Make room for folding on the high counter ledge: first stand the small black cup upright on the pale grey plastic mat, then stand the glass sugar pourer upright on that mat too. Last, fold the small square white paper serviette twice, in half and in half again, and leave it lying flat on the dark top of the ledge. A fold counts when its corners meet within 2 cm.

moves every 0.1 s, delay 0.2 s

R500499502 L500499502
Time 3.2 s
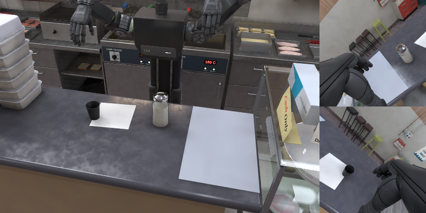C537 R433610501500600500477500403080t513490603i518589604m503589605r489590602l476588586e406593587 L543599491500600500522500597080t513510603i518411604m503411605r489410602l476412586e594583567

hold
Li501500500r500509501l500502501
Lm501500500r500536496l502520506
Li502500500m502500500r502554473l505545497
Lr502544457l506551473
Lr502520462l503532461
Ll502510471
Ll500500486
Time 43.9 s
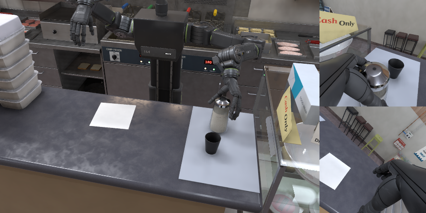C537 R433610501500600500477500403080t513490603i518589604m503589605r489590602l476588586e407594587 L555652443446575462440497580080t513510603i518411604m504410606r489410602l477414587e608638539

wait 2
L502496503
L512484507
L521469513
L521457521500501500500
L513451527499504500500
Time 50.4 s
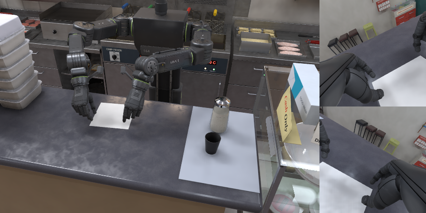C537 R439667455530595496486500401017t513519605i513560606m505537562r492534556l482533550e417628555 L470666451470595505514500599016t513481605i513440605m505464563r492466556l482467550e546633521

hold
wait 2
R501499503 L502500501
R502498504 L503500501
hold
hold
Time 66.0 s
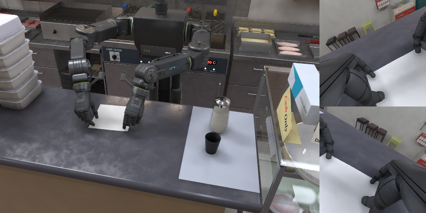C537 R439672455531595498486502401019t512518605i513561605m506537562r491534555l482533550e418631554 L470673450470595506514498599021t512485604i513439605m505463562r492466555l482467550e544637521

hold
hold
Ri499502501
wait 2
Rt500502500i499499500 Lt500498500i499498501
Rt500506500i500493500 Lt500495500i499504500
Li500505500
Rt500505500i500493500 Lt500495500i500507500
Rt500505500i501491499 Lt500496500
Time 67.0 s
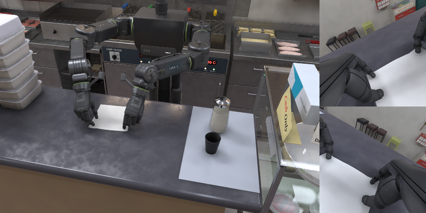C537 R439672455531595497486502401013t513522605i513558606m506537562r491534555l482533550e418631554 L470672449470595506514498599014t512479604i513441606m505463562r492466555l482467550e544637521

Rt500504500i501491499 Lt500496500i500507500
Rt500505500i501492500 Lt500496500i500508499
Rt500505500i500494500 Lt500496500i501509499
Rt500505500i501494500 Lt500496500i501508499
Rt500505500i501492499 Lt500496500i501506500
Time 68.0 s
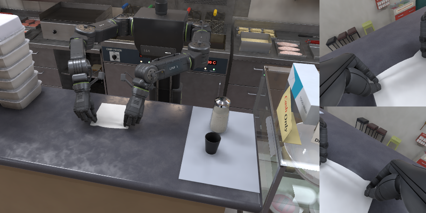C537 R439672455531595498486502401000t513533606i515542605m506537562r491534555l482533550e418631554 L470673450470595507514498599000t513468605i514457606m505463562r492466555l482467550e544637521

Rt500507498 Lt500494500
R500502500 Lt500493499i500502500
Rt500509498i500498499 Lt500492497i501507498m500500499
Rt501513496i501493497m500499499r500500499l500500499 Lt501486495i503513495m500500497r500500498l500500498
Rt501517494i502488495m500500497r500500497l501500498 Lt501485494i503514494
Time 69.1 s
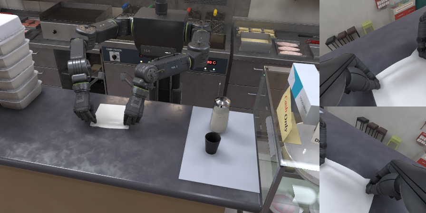C537 R439673455531595498486503401000t513538605i516545606m506537557r491534551l482533546e418631553 L470672450470595507514497599000t512466606i514459605m505463556r492466551l483467546e543637521

R500497502498500501500m500500498r500501498 L501497500498500500500m500500498r500500498l500500498
R501493503497500501500m500500498r500501498l500501498 L501494500m500500498l500499498
R501489504497500500500t501512496i499489496m500500498r500501498 L501490502497500500500m500499498r499499498
R502485506496500500500t501509497i499492497r500501499 L501486505496500501500
R502483507495500501500t501510497i500490497l500501500e496490505 L502485508495500501500l500499499
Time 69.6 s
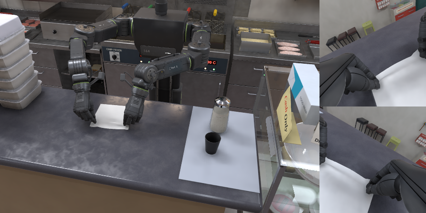C537 R439671455530595496485500401000t512538605i514546606m506537554r492535548l482534544e416630555 L470671449470595505514499599000t511465605i514458605m505462553r492466548l482466543e544636521

R502488506t502511496i502489496 L502488506r500499499e505495501
Rt501501499i501497499m500500501r500500501l500500501 L502493504l500499500
Rt501499499m500499504r500499504l501499503 L501497502499500500500t502492497i501506498m500500501r500499501l500500501
R501499501t501500499i500497499m500499506r500499505l501498504 Lm500501503r500500502l500501502
Rt502512495i502486495m500500502r500500502l500499502 Lt502493497i501506498m500501504r500500503l500501503
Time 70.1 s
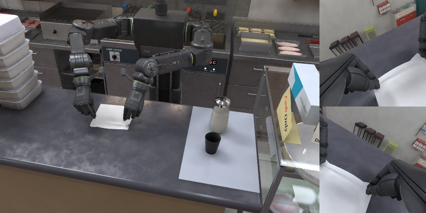C537 R439667456529595492486496401000t512536605i514545606m506537555r492535549l482534545e414626557 L470667451469595501514503599000t511465605i514458605m505462553r492465547l482465543e547634521

Ri502487495m500500498r500501498l500501499 Li501506498m500501504r500501503
Rr500500498l500500498 Li501506498r500501503l501500502
Rm500500497r500500498l501501498 Lt501490497i501508497
Rm500500498r500500498l500501498 Lt501491497r500499500
Rm500500498l500501498 Lt501493498i501505499r500499500
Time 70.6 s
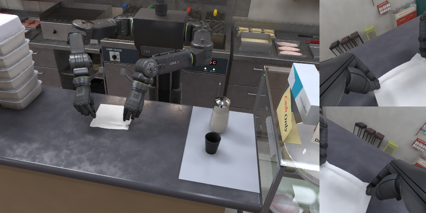C537 R439667456529595492486496401000t512536605i514543605m506537555r492535550l482534545e414626557 L470667451469595501514503599000t512466605i514458605m505463558r492466552l482466547e547633521

Rm500501498r500501498 Lt501497499i500499500m500500502r500500501l500501501
Lm500500503r500501503l500501502
Lt502487496i502511496m500500501r500500501l500500501
Lt502486495i502513495m500500497r500500498l500500498
R502499506 L501498506m500500497
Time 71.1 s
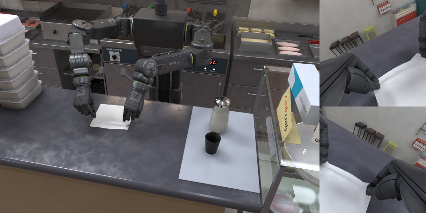C537 R439667456530595492486496401000t512536605i514543605m506538553r492536548l482535543e415626557 L470667450469595501514503599000t512465605i514456606m505464560r492466553l482467548e547634521

R503499511l500501499 L502498512t502492497i501508497m500500497r500500498l500500498
R505500518501500499500 L503498520501500500500t502490497i501509497r500499498l500499499
R506501526502500499500r500501499 L503500526502500500500i502510496m500499498l500499499
R508502531 L504501530502501500500r500499498l500499499
R507503533502500500500 L504503531502501500500t502492498i501507498r499500500
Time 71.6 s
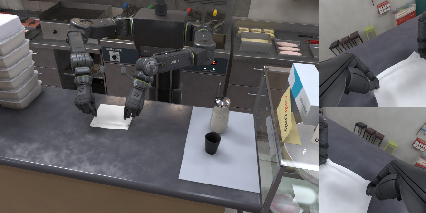C537 R441667460530595493485497401000t512536605i514543605m506538553r492536547l482536542e411624560 L470667455469595502514503599000t511464605i514457605m505463556r492465550l482466545e551633520

R506507528502501500500 L503506527502501500500t503490497i501508497m500500501l500500501
R504511521 L502511520r500500501l500500501
R503512513502500500500 L501513513t502492497i501508497
R501510506 L500511506
R501508503 L500508503501500500500m500501501e498501500
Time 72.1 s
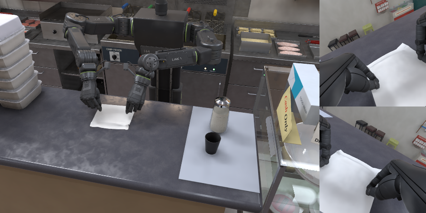C537 R443670470530595494485499401000t512536605i514543605m506538553r492537547l482536542e405621566 L471670465469595504515501599000t511464605i514457606m505463556r492465550l482466545e557634520

R501505502 L501505501t503490497i502510497
R501503502 L501503501t503489496i502510496m500500499r500500499l501500499
Rt502516496 Lt503486496i503515494m500500498r500500498
L501501501m500500498l500500498
Li502513495m500500498r500499498
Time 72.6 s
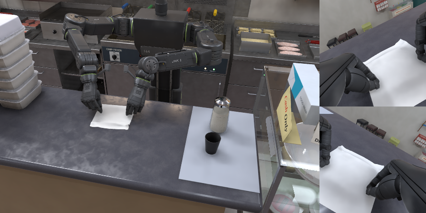C537 R443672470530595495485500401000t512537605i514544606m506538553r492537547l482536542e405622565 L471672465469595504515500599000t511465605i514458605m505463556r492465549l482466545e557634520

Ll500499499
Lm500499498l500499499
Rt502514495
R501502501 L501502501
R502502503t502514495 L502501503r500500499
R503501506500501500500 L503501505500501500500
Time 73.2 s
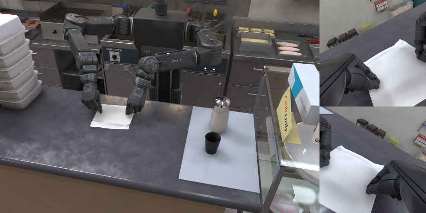C537 R443672470530595495485500401000t512538605i514545606m506538553r492537547l482536542e405622565 L471672465469595505515500599000t510464605i516459605m505462553r492464547l482465543e557634520

R503501510 L504501508
R504501513 L505501511
R505501516500501500500e496492506 L505501513500501499500
R505501516500502500500 L505501514500502499500
R505500516 L505501514
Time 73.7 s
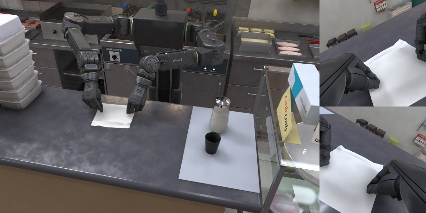C537 R444672474530595494484499401000t511539605i514546606m506538553r492537547l482536542e403621568 L472672468470595505516500599000t510463605i516459605m505462553r492464547l482465543e560633520

R505500515 L505500513500502500500
R505500514500501500500 L504501514
R506500514500502500500 L505501513
R506500514 L505501514500502500500
R506500514 L506501514
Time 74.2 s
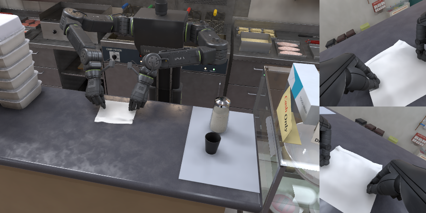C537 R446672479530595493481499402000t511539605i514546606m506538553r492537547l482536542e401617571 L474672473470595505518500598000t510463605i516459605m505462553r492464547l482465543e563633520

R506500514501501500500 L505501513
R506500515 L505501513501502500500
R506500515500502500500 L505500513
R505500515500502500500 L505500513
R505500514 L505500513500502500500
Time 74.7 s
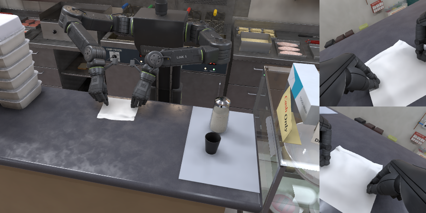C537 R448672484530595493480500402000t511539605i514546606m506538553r492537547l482536542e400616573 L476672478470595506520500598000t510463605i516459605m505462553r492464547l482465543e567633521

R505500513 L503500513
R505500512500501500500 L503500512
R504500509 L503500509
L502500506
R502500504
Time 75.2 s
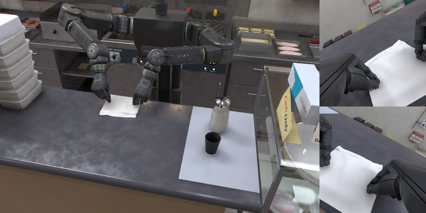C537 R449672489530595492478499403000t511539605i514546606m506538553r492537547l482536542e398615576 L477672482470595507522500598000t510463605i516459605m505462553r492464547l482465543e570633521

hold
hold
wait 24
R501500503 L501501504
R501500506 L502501506
R502499509 L503501509
